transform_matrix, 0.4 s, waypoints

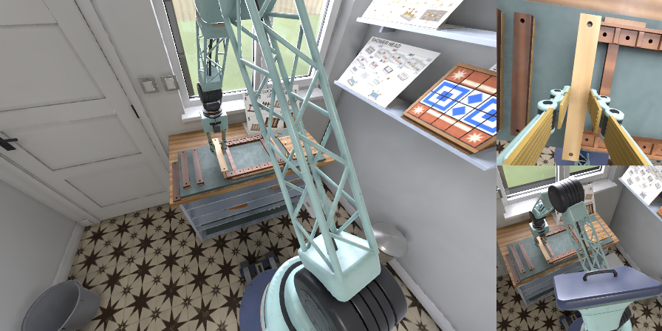R 775 122 108, 1 1 -100, 0 -100 -1, 35. Camera 55 185 749, 64 -21 -74, -32 -95 0
matrix: 1.000 0.003 0.007 0.775 0.002 -1.000 0.012 0.122 0.007 -0.012 -1.000 0.108; gripper: 0.035

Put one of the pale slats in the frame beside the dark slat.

matrix: 1.000 0.000 0.001 0.776 0.000 -1.000 0.000 -0.042 0.001 0.000 -1.000 0.107; gripper: 0.000
